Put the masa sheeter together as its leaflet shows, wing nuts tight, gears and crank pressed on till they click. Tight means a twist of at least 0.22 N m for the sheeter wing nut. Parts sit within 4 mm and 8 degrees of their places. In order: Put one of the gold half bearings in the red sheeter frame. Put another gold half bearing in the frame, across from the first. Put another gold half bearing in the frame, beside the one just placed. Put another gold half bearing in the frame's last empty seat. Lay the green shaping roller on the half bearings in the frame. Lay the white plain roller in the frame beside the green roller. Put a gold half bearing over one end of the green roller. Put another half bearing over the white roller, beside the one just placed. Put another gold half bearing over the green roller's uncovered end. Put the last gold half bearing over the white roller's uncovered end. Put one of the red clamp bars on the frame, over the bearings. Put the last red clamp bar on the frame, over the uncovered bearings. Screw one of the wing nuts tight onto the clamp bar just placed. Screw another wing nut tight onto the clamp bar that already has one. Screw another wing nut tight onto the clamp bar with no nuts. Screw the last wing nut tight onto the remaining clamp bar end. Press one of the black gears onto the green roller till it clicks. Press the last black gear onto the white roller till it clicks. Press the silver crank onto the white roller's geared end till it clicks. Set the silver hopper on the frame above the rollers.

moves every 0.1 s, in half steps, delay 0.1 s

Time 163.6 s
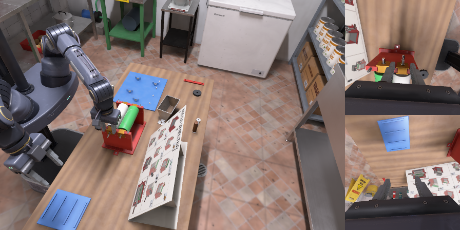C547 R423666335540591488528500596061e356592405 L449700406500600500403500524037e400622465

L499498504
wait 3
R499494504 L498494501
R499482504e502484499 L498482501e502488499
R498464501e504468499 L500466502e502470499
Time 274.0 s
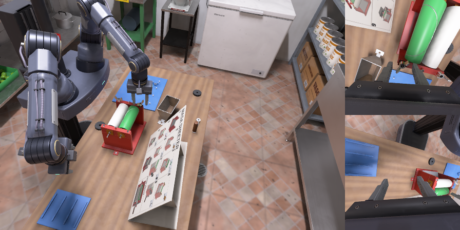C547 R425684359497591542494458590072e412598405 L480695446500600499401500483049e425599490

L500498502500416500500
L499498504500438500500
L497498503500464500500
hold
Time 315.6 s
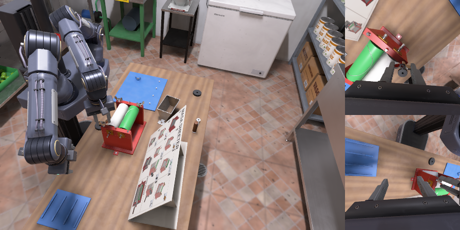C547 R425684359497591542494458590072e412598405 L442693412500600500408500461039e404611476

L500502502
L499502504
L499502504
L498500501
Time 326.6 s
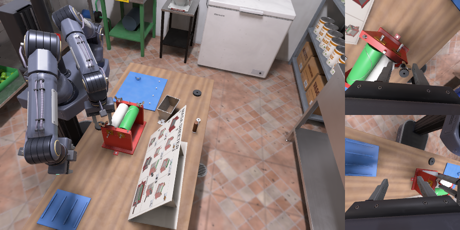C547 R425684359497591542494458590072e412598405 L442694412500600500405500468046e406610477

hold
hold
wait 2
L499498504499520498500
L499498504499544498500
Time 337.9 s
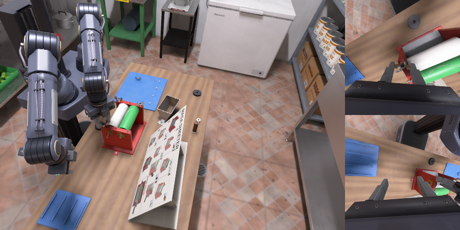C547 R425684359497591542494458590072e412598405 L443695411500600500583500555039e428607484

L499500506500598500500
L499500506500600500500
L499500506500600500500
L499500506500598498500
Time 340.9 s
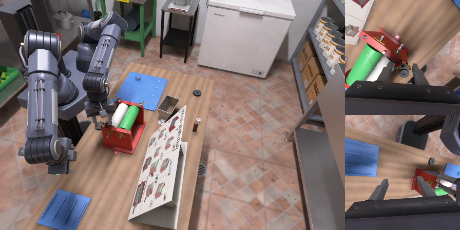C547 R425684359497591542494458590072e412598405 L443695412500600500406500465049e450618488

L497498503500428500500
L498498501500408500500
L498498501500400500500
L500498502500396500500
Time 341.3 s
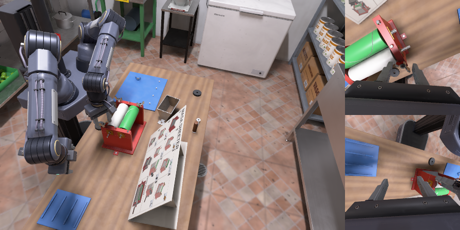C547 R425684359497591542494458590072e412598405 L442695412500600500441500419049e446615487

L497496503500396500500
L497496503500394500500
L498498501500394500500
L500500502500394500500
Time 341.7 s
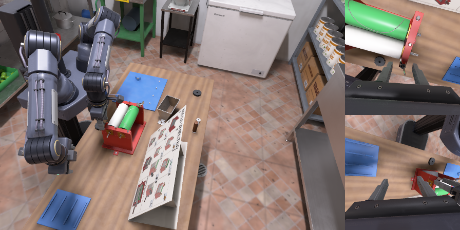C547 R425684359497591542494458590072e412598405 L442695412500600500515500401049e441612487

L500498502500394500500
L499498504500394500500
L497498503500396500500
L497498503500394500500
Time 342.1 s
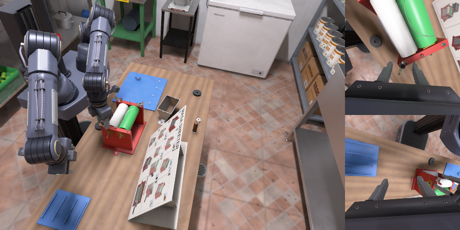C547 R425684359497591542494458590072e412598405 L443695412500600500581500441049e436609486

L500498502500396500500
L500498502500396500500
L500500502500394500500
L499500504500394500500
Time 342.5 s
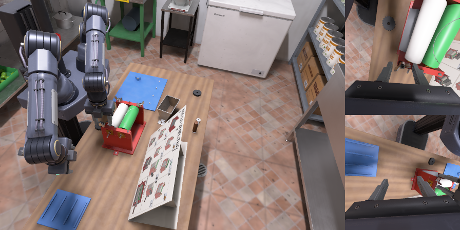C547 R425684359497591542494458590072e412598405 L443695412500600500599500516049e430608484

L499498504500398500500
L498498501500398500500
L498498501500394500500
L499500504500394500500
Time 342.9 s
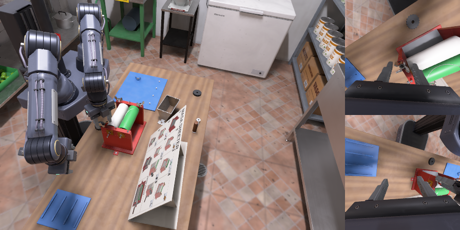C547 R425684359497591542494458590072e412598405 L443695412500600500559500581049e424607483

L499498504500396500500
L498498501500394500500
L500498502500396500500
L499498504500396500500
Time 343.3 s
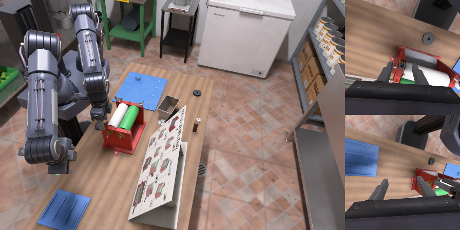C547 R425684359497591542494458590072e412598405 L442695412499600500484500599049e418607481

L499498504500398500500
L500500502500396500500
L498500501500396500500
L498498501500394498500
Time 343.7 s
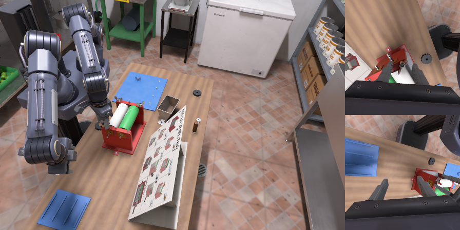C547 R425684359497591542494458590072e412598405 L443695412499600500419499559049e413608479

L497498503500396498500
L499498504498400500500e468512488
L499498504498418500500e474512490
L500498502500440500500e485510492
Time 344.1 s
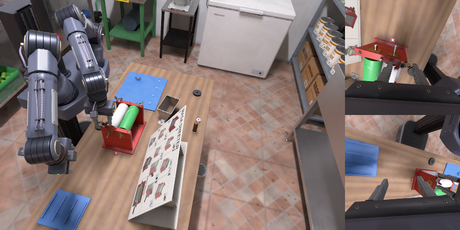C547 R425684359497591542494458590072e412598405 L442695412500600499401500488049e406610477

L500500502500468500500
hold
hold
L499498504500500500479
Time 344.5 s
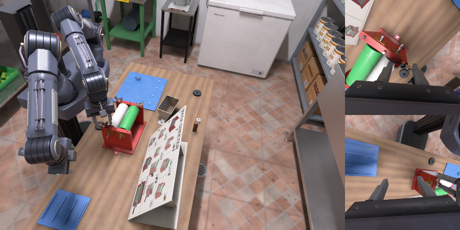C547 R425684359497591542494458590072e412598405 L442695412500600500405500468049e405611476

hold
L500498502
hold
hold
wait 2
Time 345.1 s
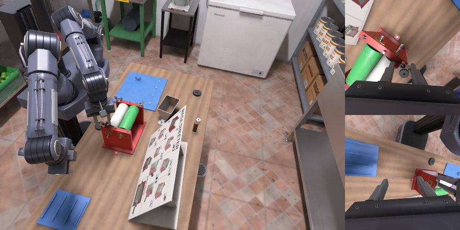C547 R425684359497591542494458590072e412598405 L442695412500600500405500468039e406611476

hold
L499498504500528500500
L499498504500558500500
L499498504500576500500
L499498504500584500500
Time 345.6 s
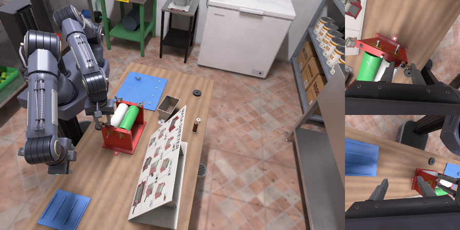C547 R425684359497591542494458590072e412598405 L442695412500600500400500503039e408610477

L499498504500588500500
L499498504500592500500
L499498504498592500500
L499498504498590500500
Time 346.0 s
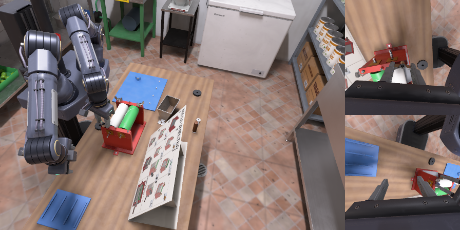C547 R425684359497591542494458590072e412598405 L443695412500600500424500565039e413608479

L497498503500592500500
L497498503500590500500
L497498503500590500500
L497498503500590500500
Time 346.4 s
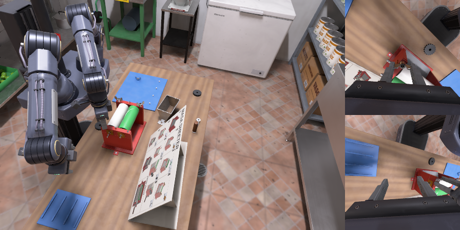C547 R425684359497591542494458590072e412598405 L443695412500600500481500598039e419607481

L497498503500590500500
L497498503500592500500
L497498503500590500500
L497498505500590500500
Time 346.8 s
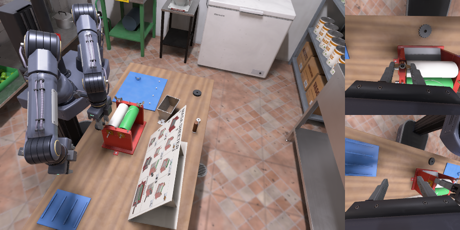C547 R425684359497591542494458590072e412598405 L443695411500600500548500588039e424607482

L497498505500590500500
L499498506500592500500
L499498506500592500500
L499498506500590500500
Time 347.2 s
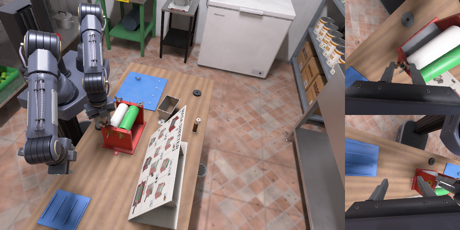C547 R425684359497591542494458590072e412598405 L443695411500600500592500538039e429608484

L499498506500590500500
L499498506500590500500
L499498506500590500500
L499498506502592500500
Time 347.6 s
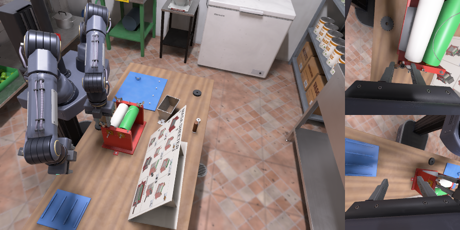C547 R425684359497591542494458590072e412598405 L443695411500600499596500471039e435609485

L499498506500584500500
L499498506500582500500
L501498506500580498500
L501498506500574498500
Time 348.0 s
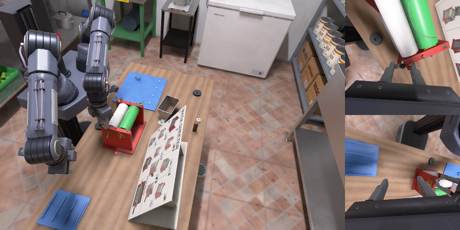C547 R425684359497591542494458590072e412598405 L442695411500600499562500421039e439611486

L501498506500570498500
L501498506500568498500
L501498504500564498500
L501498504500560498500
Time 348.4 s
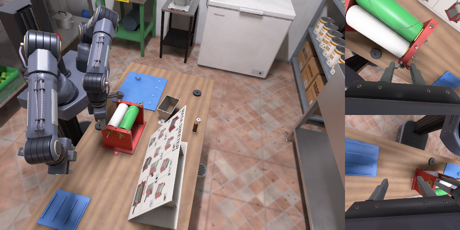C547 R425684359497591542494458590072e412598405 L442695411500600500515500401039e442612487

L501498504500556500500
L501498504500554500500
L501498504500550498500
L501498504500548500500
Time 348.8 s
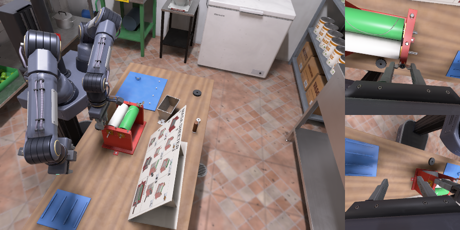C547 R425684359497591542494458590072e412598405 L442695411500600500475500403039e445614487

L501498504500546500500
L501498504500544500500
L499498504500542500500
L499498504500538500500
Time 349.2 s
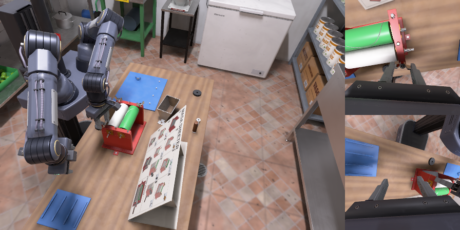C547 R425684359497591542494458590072e412598405 L442695412500600500444500417039e447615487

L499498504500536500500
L499498504500534500500
L499498504500534500500
L499498504500534500500
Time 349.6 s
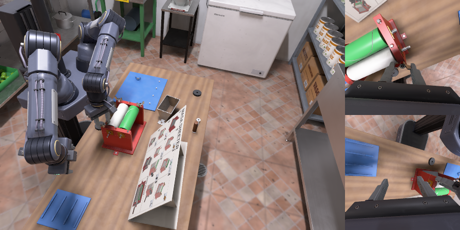C547 R425684359497591542494458590072e412598405 L442695412500600500424500435039e448616488

L499498504500532500500
L499498504500530500500
L499498504500530500500
L499498504500532500500
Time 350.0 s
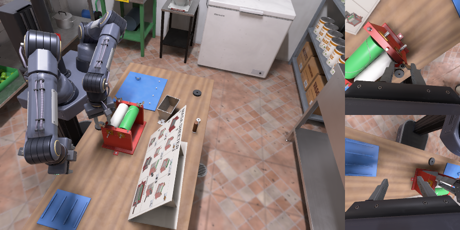C547 R425684359497591542494458590072e412598405 L442695412500600500411500454039e449617488

L499498504500530500500
L500498502500526500500
L500498502500516500500
hold
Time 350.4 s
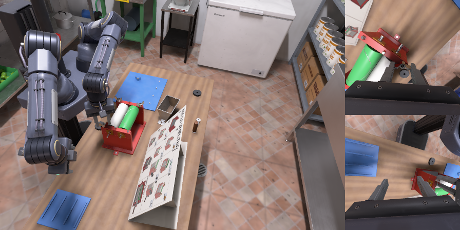C547 R425684359497591542494458590072e412598405 L442695412500600500404500471039e450618488

L499498504500502500500
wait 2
L499498504500504500500
L499498504500510500500
L499498504500512500500
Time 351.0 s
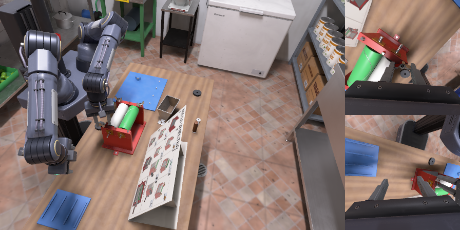C547 R425684359497591542494458590072e412598405 L442695412500600500404500473039e450618488

L499498504500512500500
L499498504500512500500
L499498504500512500500
L499498504500512500500
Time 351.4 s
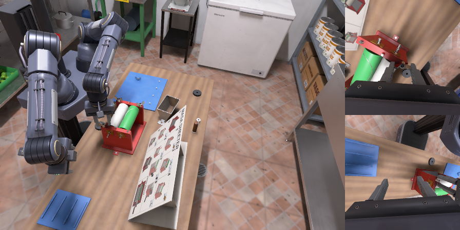C547 R425684359497591542494458590072e412598405 L442695412500600500402500481039e451619488

L499498504500512500500
L499498504500512500500
L499498504500512500500
L500498502500512500500
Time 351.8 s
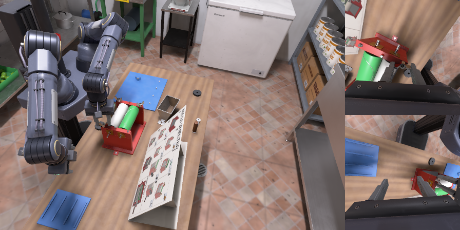C547 R425684359497591542494458590072e412598405 L442695412500600500401500489039e451619488

L500498502500512500500
hold
hold
L500498502498504500514
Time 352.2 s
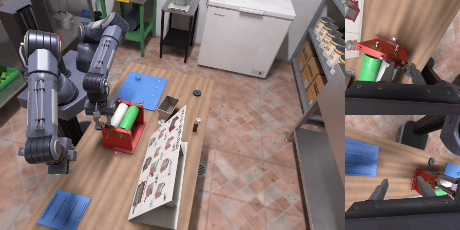C547 R425684359497591542494458590072e412598405 L442695412500600500400500494039e451619488

L499498504498502500513
hold
hold
L498498501500502500500
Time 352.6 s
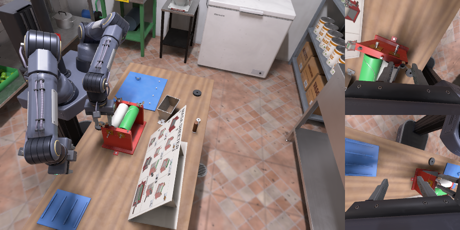C547 R425684359497591542494458590072e412598405 L443695412500600499400500494053e451619488

hold
hold
hold
L497486503500496500500
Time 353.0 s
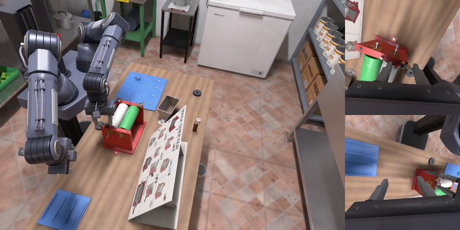C547 R425684359497591542494458590072e412598405 L443695412500600500400500495052e451619488

L499474506500492500500
L500464510500486500500
L502462517500480498500
L505470530500472498500
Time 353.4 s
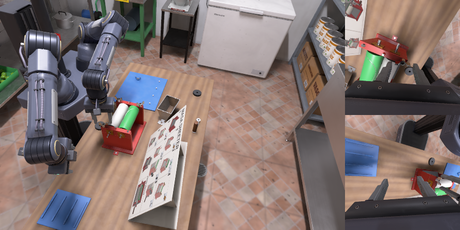C547 R425684359497591542494458590072e412598405 L443690413500600500401500487052e450615490

L506482545500466500500
L510490554500464500500
L511494556500464500500
L511496558500466500500
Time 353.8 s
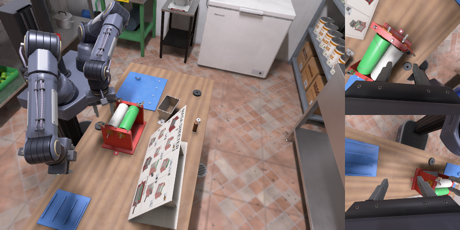C547 R425684359497591542494458590072e412598405 L444686422501600500407500463052e452608499

L510496560500464500500
L510496560500464500500
L513496557500466500500
L513496559500464500500
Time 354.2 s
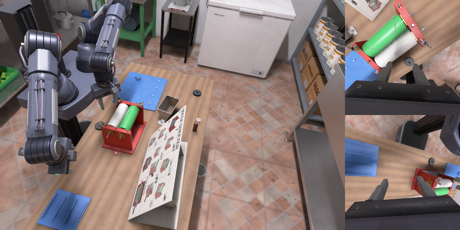C547 R425684359497591542494458590072e412598405 L447686434501600500420500440052e453601510

L512496561500464500500
L510496560500464500500
L510496560500464500500
L509498558500466500500
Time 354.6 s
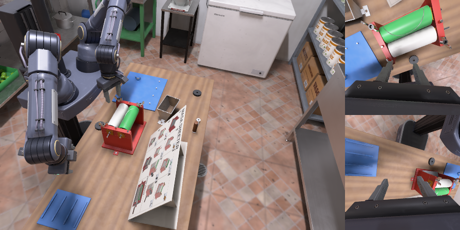C547 R425684359497591542494458590072e412598405 L450685447501600499439500421052e452595520

L510498560502464500500
L510500560502466500500
L510504560500466500500
L508506560500464500500
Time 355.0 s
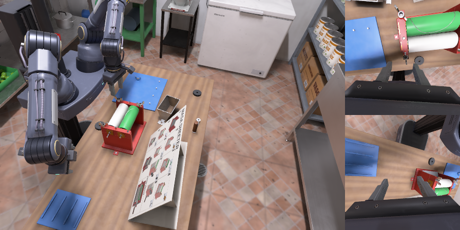C547 R425684359497591542494458590072e412598405 L452686459501600500462500408052e450591530

L508506560500464500500
L510504560500464500500
L512506561500464500500
L510506560500464500500
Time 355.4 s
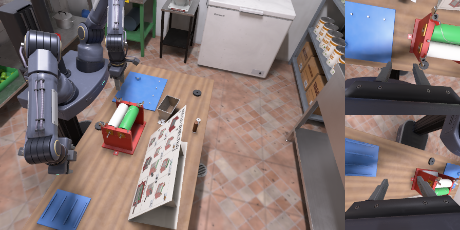C547 R425684359497591542494458590072e412598405 L454687472501600500489500401052e446587539

L508506560500464500500
L508506560500464500500
L509506558500466500500
L508506560500464500500
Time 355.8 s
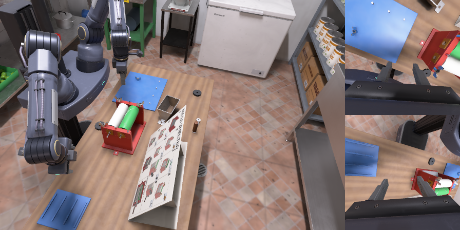C547 R425684359497591542494458590072e412598405 L456689484501600500516500401052e442585548

L508506560500466500500
L510510560500466500500
L510516560500464500500
L512524561500464500500
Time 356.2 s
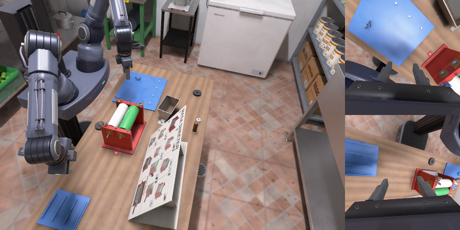C547 R425684359497591542494458590072e412598404 L459691496500600500541500409052e437583555

L512528561502466500500
L512532562502464500500
L510534560500464500500
L510536560500464498500
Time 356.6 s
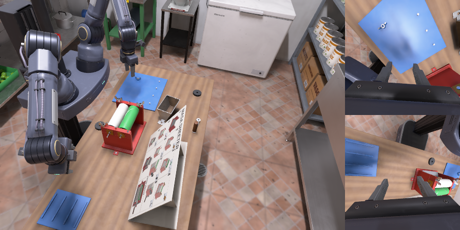C547 R425684359497591542494458590072e412598405 L461698509500600500564500423052e436583559

L512534561500466498500
L514534561500464500500
L514534563500464500500
L512534561500466500500
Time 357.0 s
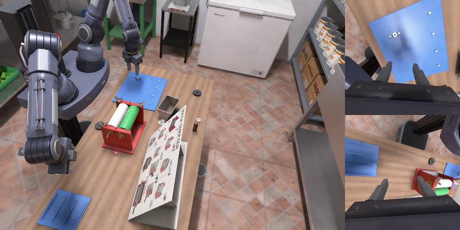C547 R425684359497591542494458590072e412598405 L464705522500600500582500443052e437584561

L511534558500466500500
L511538558500464498500
L510540552500466498500
L508548535500478500500
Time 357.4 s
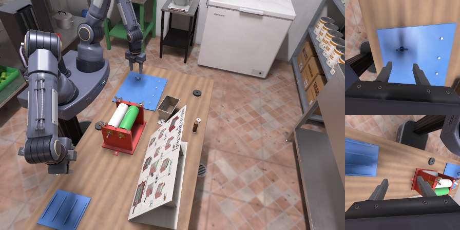C547 R425684359497591542494458590072e412598405 L467714534500600500594500467052e442586562

L506556520
L502556511
L499548506500500498500
L498534501
